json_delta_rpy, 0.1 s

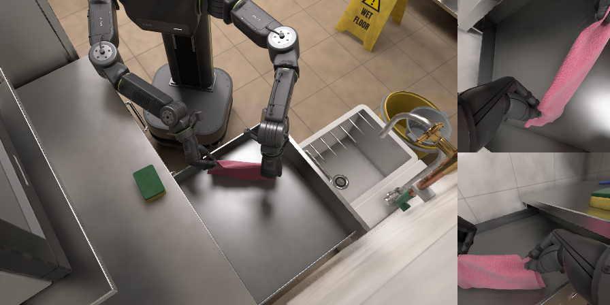R 599 282 99, -1 75 -66, 100 -1 -2, 0, tips 13 32 106, 19 41 105, 7 41 107, -8 36 47, -18 35 43. L 577 464 97, -44 17 -88, -90 0 44, 0, tips 10 -32 105, 20 -39 105, 3 -42 107, -8 -36 47, -18 -35 43. Camera 1042 416 1141, -42 -8 -90, -18 98 0

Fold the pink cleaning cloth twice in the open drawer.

{"right": {"position": {"x": 0.2, "y": -0.2, "z": -0.1}}, "left": {"position": {"x": 0.6, "y": 0.1, "z": -0.2}}}
